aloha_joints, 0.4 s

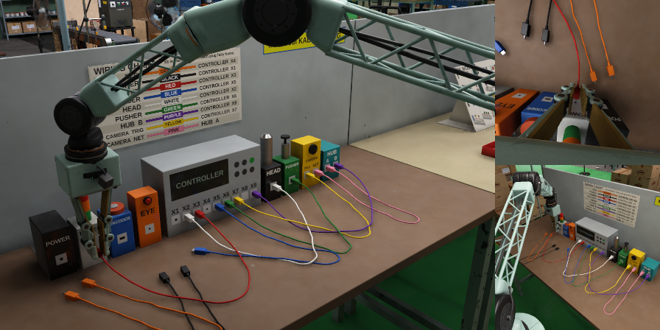R joints 49 67 55 -2 56 42, 706 -808 924, 0 -5 -100, 100 0 0, 15. Torso joints 230. Base. Camera 1041 232 1540, -56 -74 -37, -79 61 -2
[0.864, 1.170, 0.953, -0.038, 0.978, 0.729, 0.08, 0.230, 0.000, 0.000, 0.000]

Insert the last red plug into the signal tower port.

[0.867, 1.180, 0.931, -0.038, 0.990, 0.725, 0.00, 0.230, 0.000, 0.000, 0.000]
